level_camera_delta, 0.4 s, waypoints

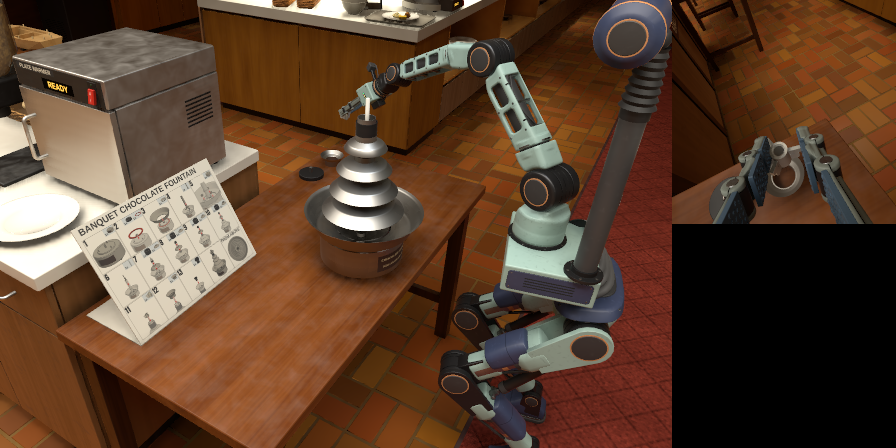R 52 706 1825, -54 63 57, 73 0 69, 31. Base. Camera 923, 1 54 84, 100 -1 0

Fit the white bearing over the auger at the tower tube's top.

R507398377500511499488 B500500500
